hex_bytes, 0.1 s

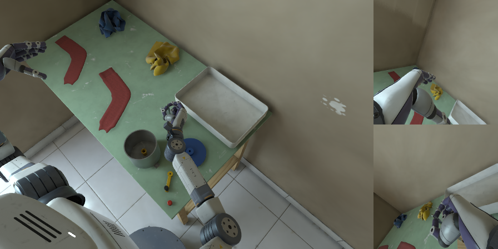R -122 881 565, -61 24 76, 78 0 63, 0, tips 17 36 105, 19 52 108, 6 44 65, -10 40 58, -21 41 52. L -467 560 532, 84 48 25, 23 10 -97, 96, tips 15 12 123, 21 -106 124, 4 -106 125, -13 -107 122, -28 -104 102. Camera 1064, -4 88 47, 100 5 0

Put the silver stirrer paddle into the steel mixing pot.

8AF74F7C588F7FE7DCFFF80080080080080080080180D7ED800800800800800800800800800800800800000800800800800800800800800800800800800800800800
